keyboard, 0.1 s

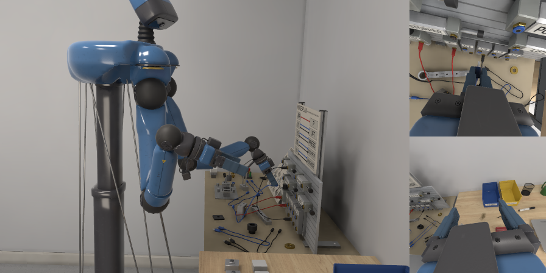R 109 288 1176, 92 38 12, 13 0 -99, 94. L 356 555 1945, 53 85 0, 0 0 -100, 14. Base. Camera 785, 1 17 99, 100 -3 0

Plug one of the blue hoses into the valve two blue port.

L> d6 f13 w1 l1 x14
